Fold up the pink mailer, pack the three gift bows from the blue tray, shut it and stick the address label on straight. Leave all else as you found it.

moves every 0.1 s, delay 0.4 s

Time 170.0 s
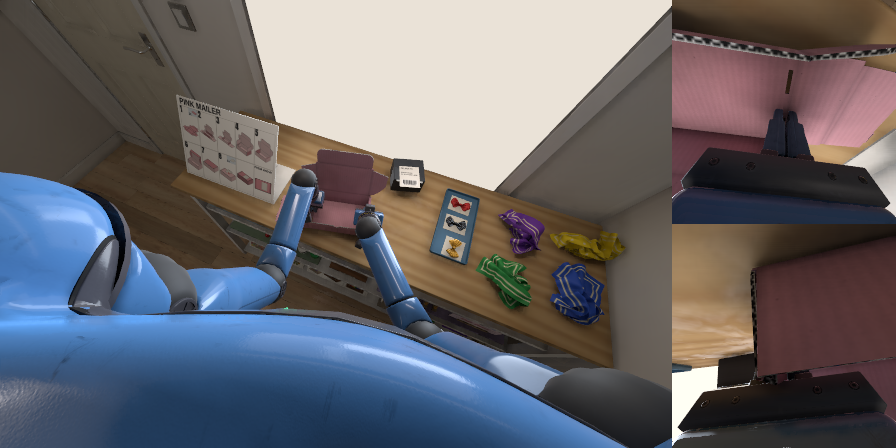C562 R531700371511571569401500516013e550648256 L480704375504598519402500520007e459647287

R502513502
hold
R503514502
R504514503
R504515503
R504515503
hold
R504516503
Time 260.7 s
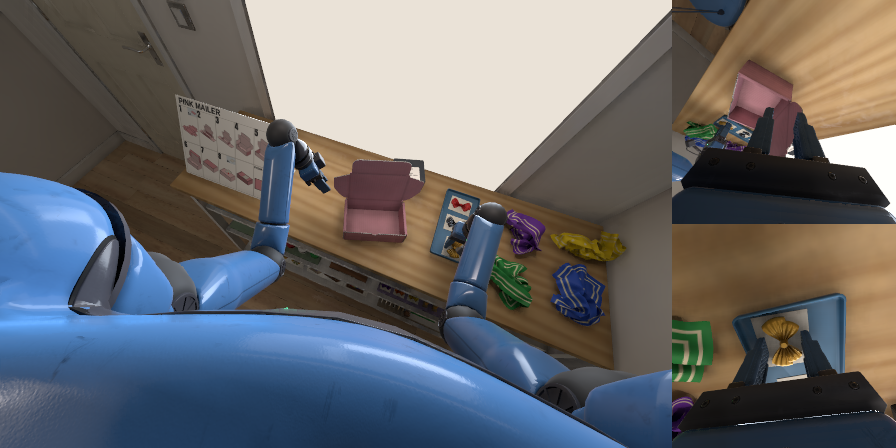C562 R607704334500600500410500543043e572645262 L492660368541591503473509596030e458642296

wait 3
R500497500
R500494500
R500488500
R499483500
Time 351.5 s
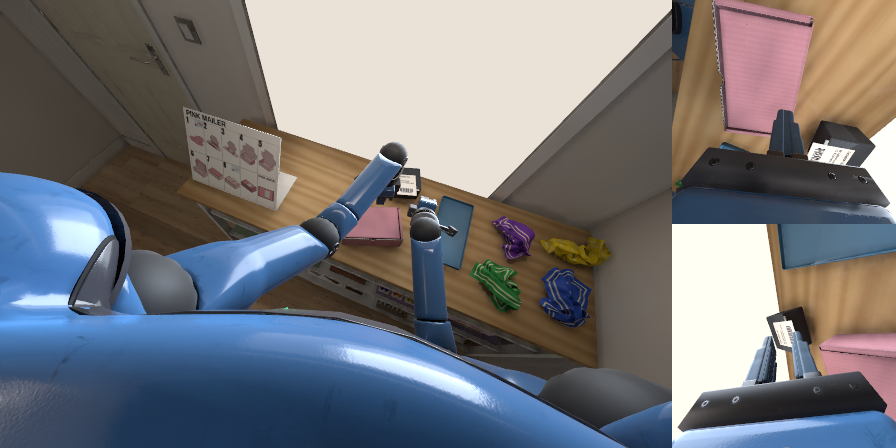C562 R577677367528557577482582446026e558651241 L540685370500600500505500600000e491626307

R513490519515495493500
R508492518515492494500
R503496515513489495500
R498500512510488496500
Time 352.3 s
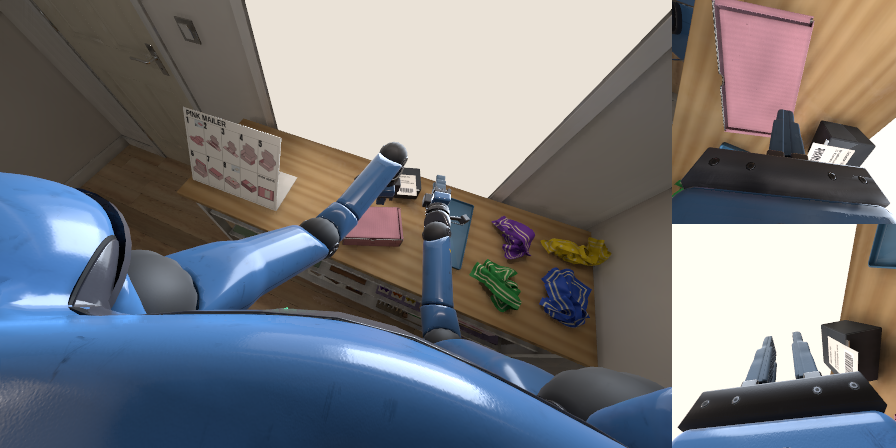C562 R590670386521510597502599490026e561649252 L540685370500600500505500600000e491626307

R483514497501484501500
R483515494500485502500
R484515493499486502500
R486514493498487502500
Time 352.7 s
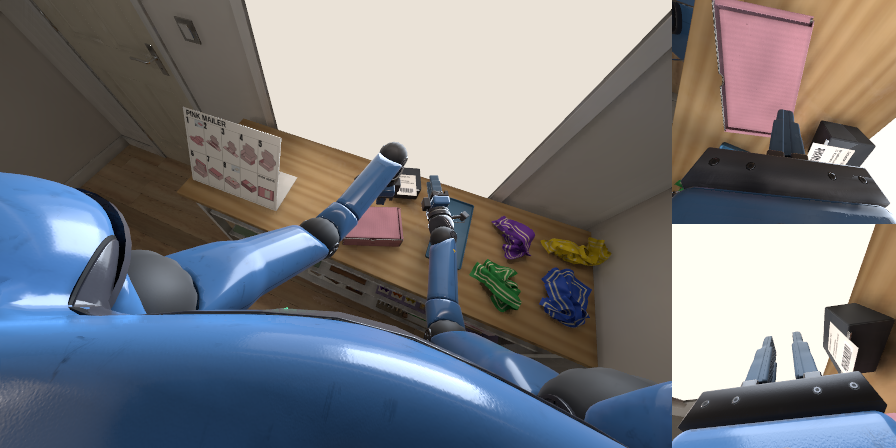C562 R585674388500502600505600498026e563648255 L540685370500600500505500600000e491626307

R488512492498489502500
R490510493498491502500
R493507495498494502500
R496503496499496501500
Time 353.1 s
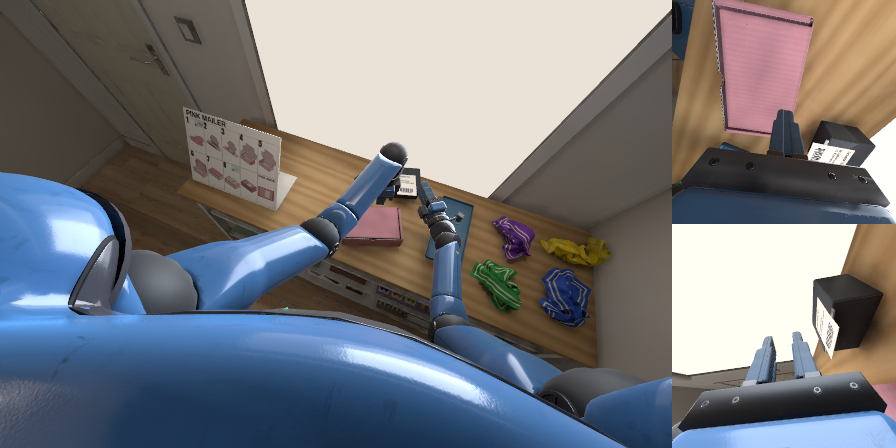C562 R577681385476503597502600498026e566647258 L540685370500600500505500600000e491626307

R498502498
hold
hold
hold
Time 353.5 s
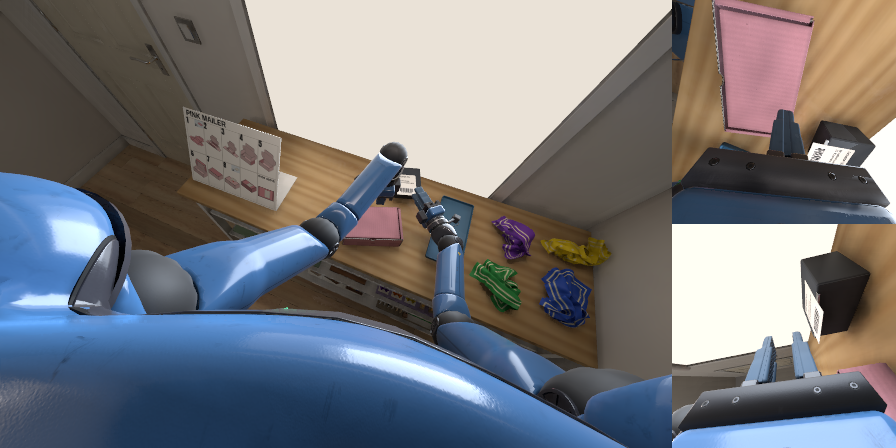C562 R574684382466504594500600495026e568647260 L540685370500600500505500600000e491626307

R500501499 L500499500
R500504499e500505500 Le501504500
R500509500e500510500 Le501509500
R500513500e500514500 L500499500e501513500
R500515500e500517500 Le501515501
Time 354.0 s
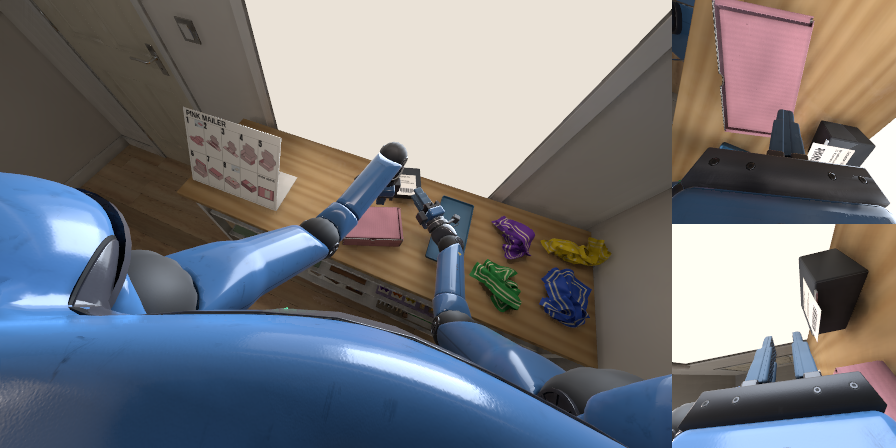C562 R574685382466504594500600495026e568646260 L540685370500600500505500600000e491626307

R500517500e500518499 Le502516501
R500517500e500518500 Le502516501
R500515500e500516500 Le502514502
R500512500e500513500 L500500499e502511501
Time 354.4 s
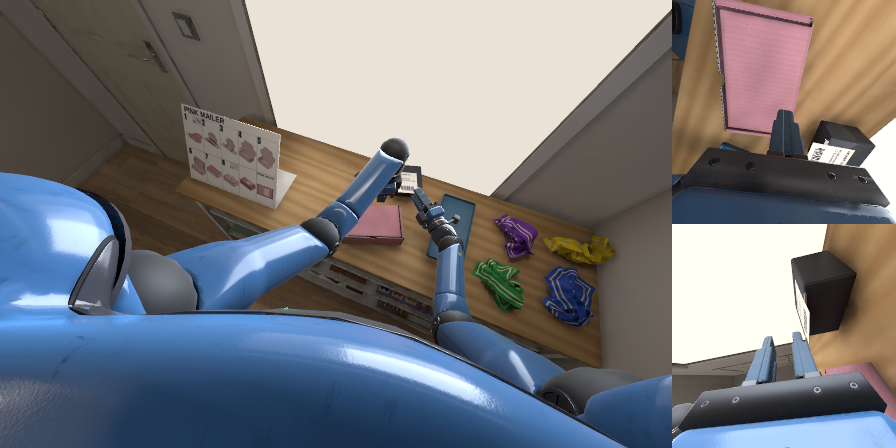C562 R574685382466504594500600495026e568646260 L540681370500600500505500600000e491625307

R500508500e500509500 L500501499e502507501
R500504499
hold
hold
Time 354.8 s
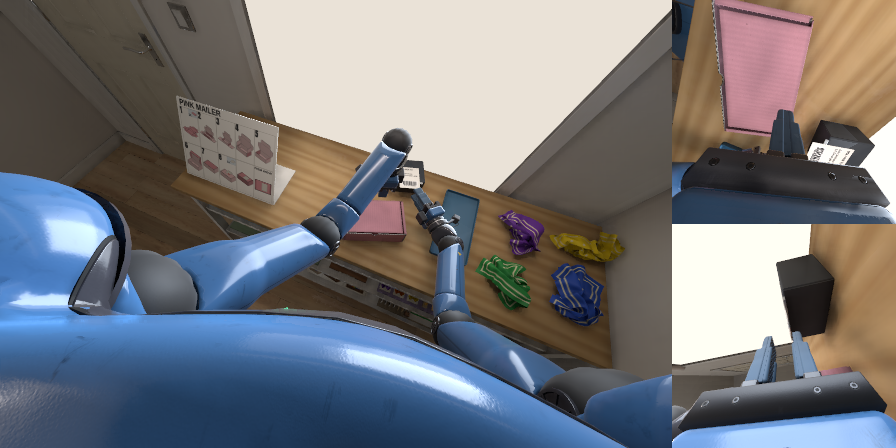C562 R574685382466504594500600495026e568646260 L540673370500600500505500600000e491625308

hold
hold
R499500502
R498500504500500500497
R498500506500500500507
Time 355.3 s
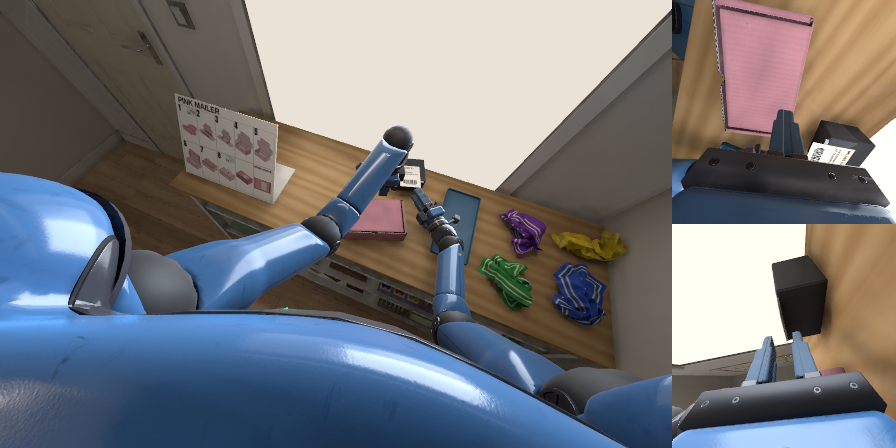C562 R574685382466504594500600495026e568647260 L540672370500600500505500600000e492625308

R497500508500500500504
R496500509
R496500509501500500504
R496500509
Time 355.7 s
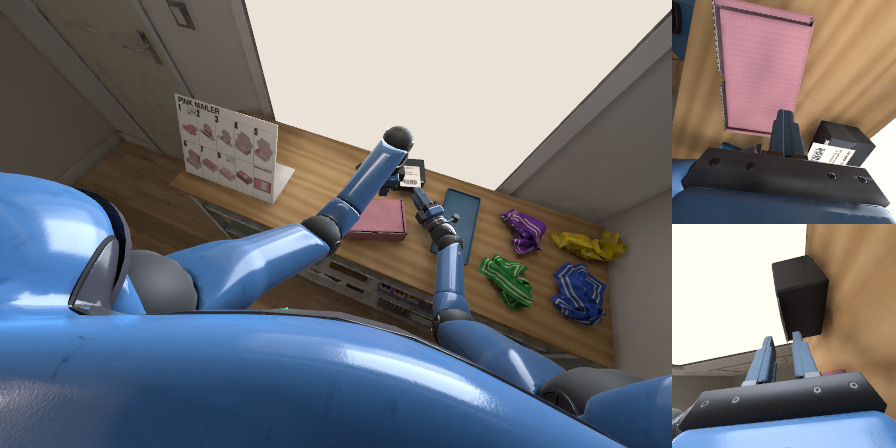C562 R573685383466504594500600495026e568646261 L540672370500600500505500600000e492626308

R496500510
R496501509
R497500509501499500496
R498500506
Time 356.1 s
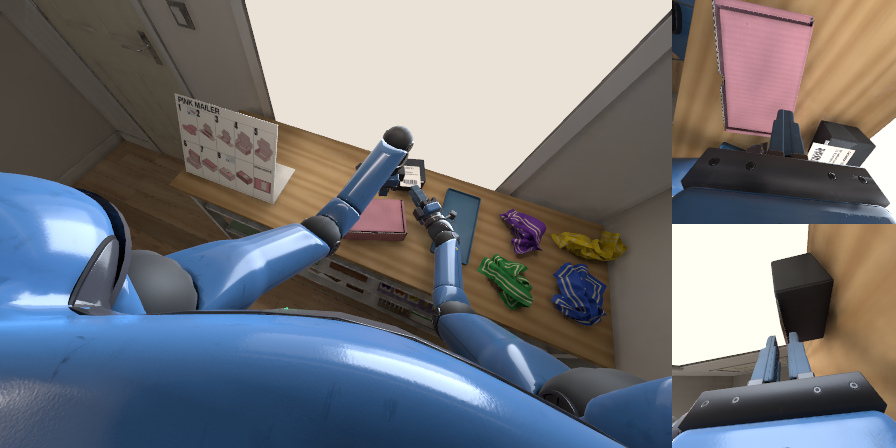C562 R572685387466503594499600496016e568645265 L540672370500600500505500600000e492626308

R498500504
hold
hold
hold
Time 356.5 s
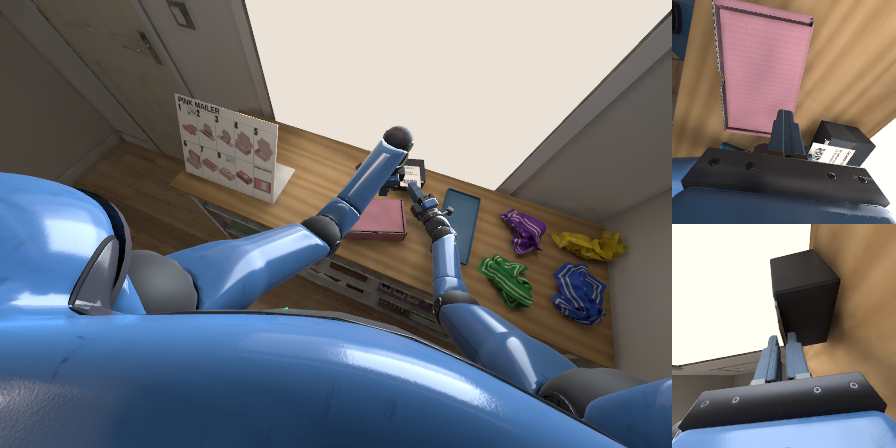C562 R570685391465502594500600497012e570642271 L540672370500600500505500600000e492626308

R500500500500500500487
hold
hold
R500499500
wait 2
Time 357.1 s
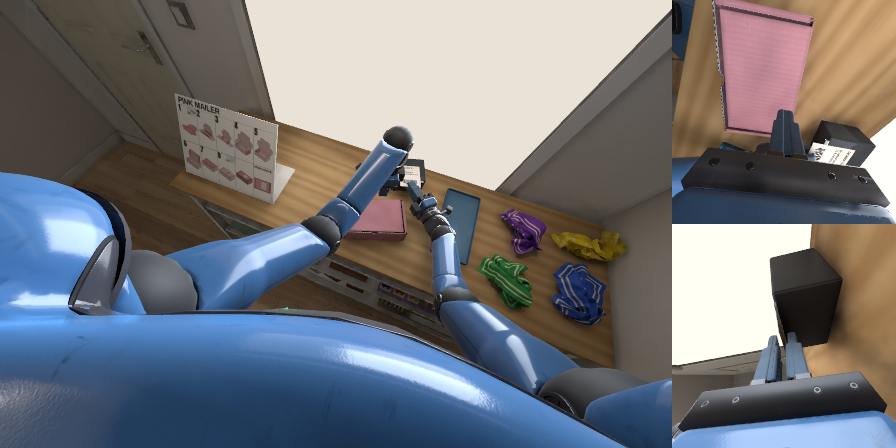C562 R570686392465502594500600497012e570642272 L540672370500600500505500600000e492626308

hold
hold
hold
hold
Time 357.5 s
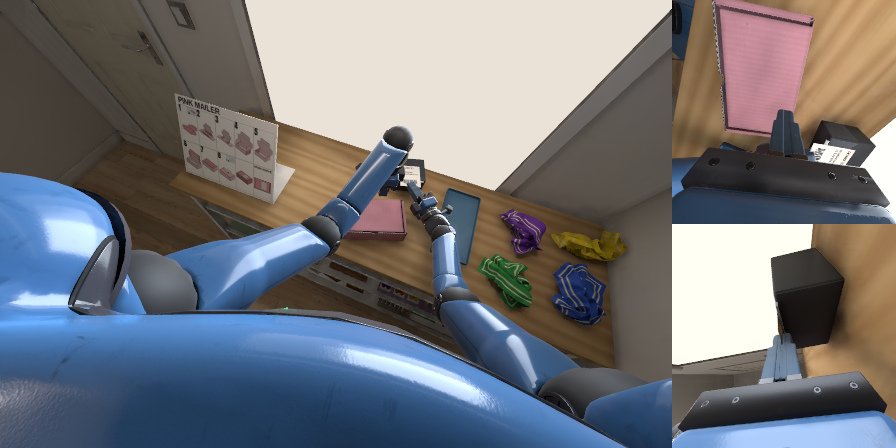C562 R570685392465502594500600498000e570642272 L540672370500600500505500600000e492626308

hold
R500499499
R500498498
R500496497
R500494496
R499494495
R499494496
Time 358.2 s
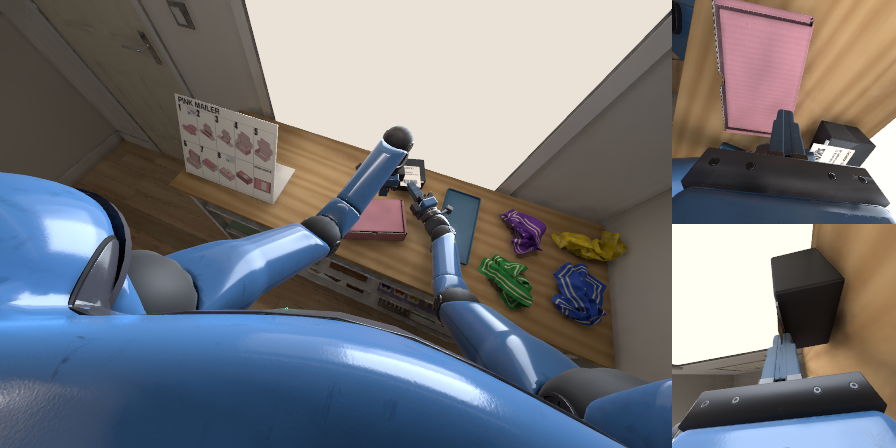C562 R570685392465502594500600497000e569642271 L540672370500600500505500600000e492626308

R499495497
R500495498
R500495498
R500496498
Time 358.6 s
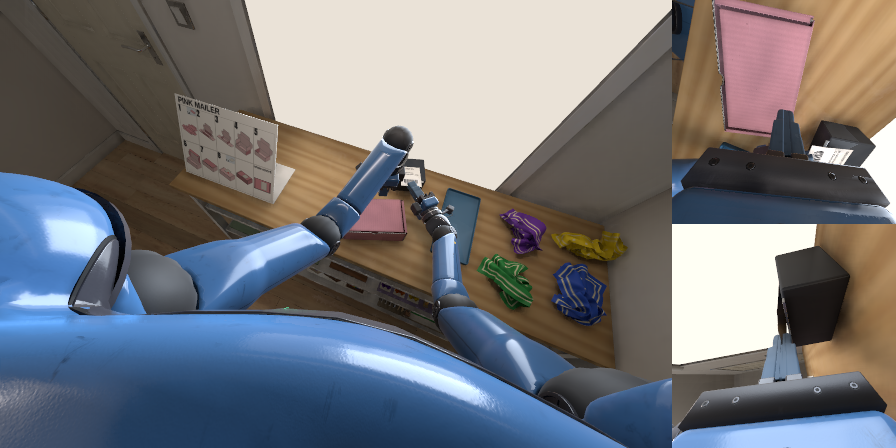C562 R570683390465503594500600497000e568644268 L540672370500600500505500600000e492626308

R500497498
hold
hold
hold
